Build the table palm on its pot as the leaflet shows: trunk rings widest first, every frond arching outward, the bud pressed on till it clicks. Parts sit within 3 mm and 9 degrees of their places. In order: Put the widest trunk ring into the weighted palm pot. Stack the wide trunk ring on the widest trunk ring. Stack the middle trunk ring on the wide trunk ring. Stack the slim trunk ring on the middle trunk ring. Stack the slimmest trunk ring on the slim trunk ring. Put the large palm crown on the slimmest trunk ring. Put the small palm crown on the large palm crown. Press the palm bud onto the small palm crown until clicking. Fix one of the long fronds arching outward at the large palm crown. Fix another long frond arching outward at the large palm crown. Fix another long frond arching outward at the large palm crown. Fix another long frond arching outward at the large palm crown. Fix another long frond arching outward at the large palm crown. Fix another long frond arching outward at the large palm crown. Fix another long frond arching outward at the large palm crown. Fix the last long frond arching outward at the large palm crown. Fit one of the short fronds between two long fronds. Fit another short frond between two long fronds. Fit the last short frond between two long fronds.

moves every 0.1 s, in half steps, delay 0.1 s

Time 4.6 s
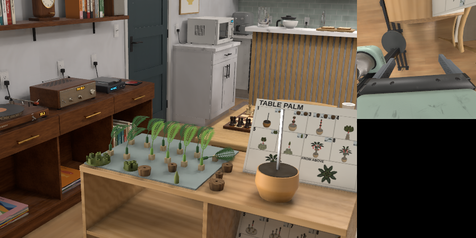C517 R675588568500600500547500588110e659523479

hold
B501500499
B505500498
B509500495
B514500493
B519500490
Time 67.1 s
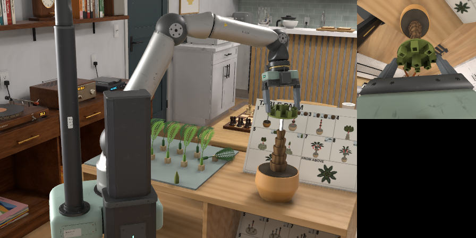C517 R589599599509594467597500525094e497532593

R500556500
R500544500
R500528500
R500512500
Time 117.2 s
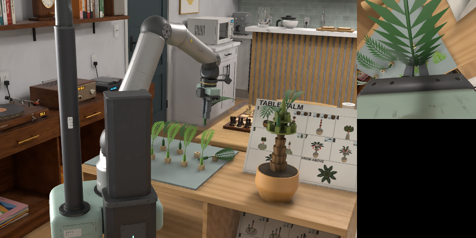C517 R533627683494600497542500409011e483536619

R538454475500556500500
R538458473500556500500
R538462473500556500500
R537466470500556500500
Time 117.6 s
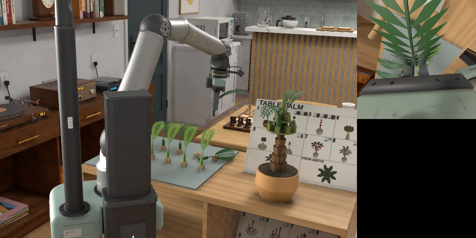C517 R541617677493600500499500400011e483534616

R536468467500556500500e505492482
R536470467500556500500
R535472465500558500500
R532474463498556499500
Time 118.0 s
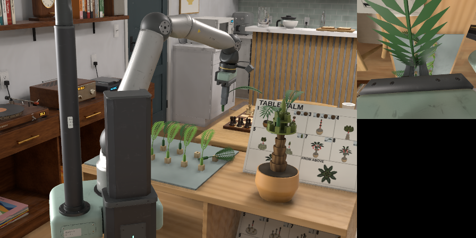C517 R549610670494600503456500410011e484533613

R531476460498556499500
R531478460500556500500
R531478460501556498500
R528480456498558499500
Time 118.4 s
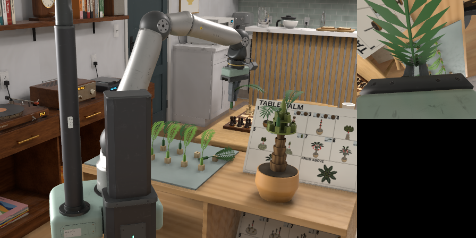C517 R556604661496600505422500437011e484532610

R527482455498558499500
R528484454500556500500
R525484450500556500500
R525486450500556500500
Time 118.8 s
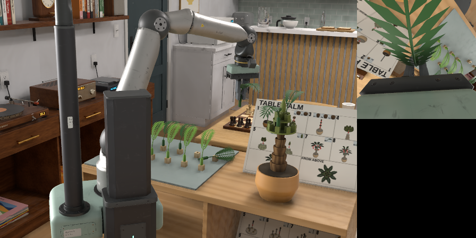C517 R562600651499600506403500477011e483531607

R523486449498556499500
R523488446498556499500
R521488445500556500500
R520488443500558500500
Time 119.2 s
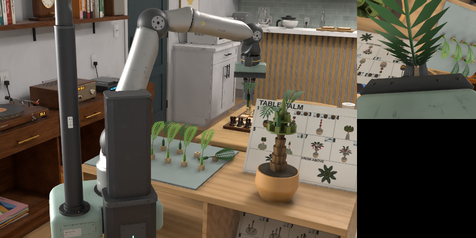C517 R567598639501600506402500520011e482529605

R519490440500558500500
R517490436498556499500
R517492432498556499500
R516494429500556500500
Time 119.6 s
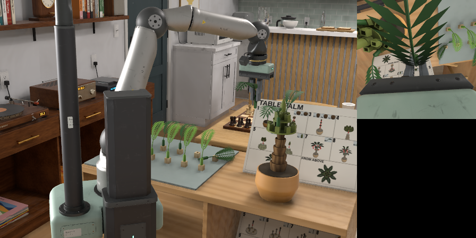C517 R571595625504600504420501561011e481528602

R516496425500556500500
R516496417499556502500
R516500417499554502500e507498483
R516506425500544500500e510500485
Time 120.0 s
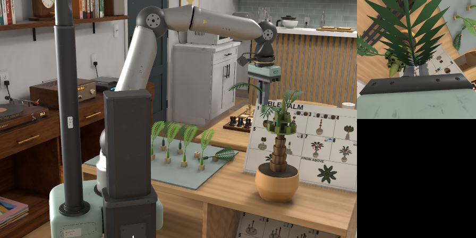C517 R575594608505600502454500589011e482528599

R516510438498534499500
R515518465498520499500
R510520485500508500500
R505512496500504500500
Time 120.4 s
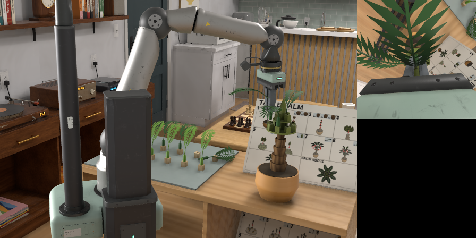C517 R578597597505600501474500597011e484528598

hold
hold
hold
R499502502
R501506503500498500500
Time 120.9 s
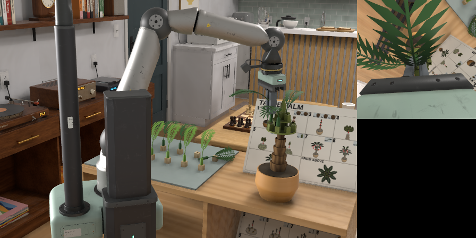C517 R578598597505600501475500597011e485529598

R501508503
R500510500
R500510500502500501500
R500510500
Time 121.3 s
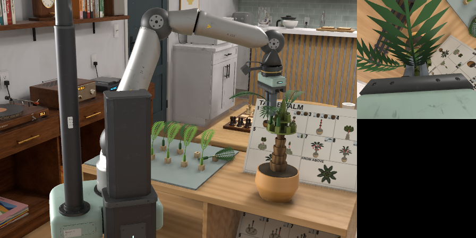C517 R578600597505600501474500597011e485529599

R500510500
R500512500
R500512500
R500510500
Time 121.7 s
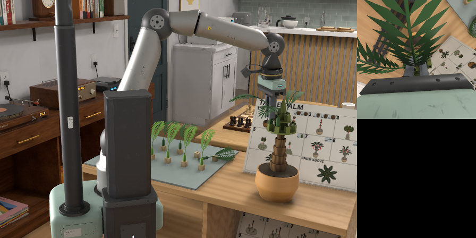C517 R578603597505600502475500597011e486529599

R500510500
R500510500
R500510500
hold
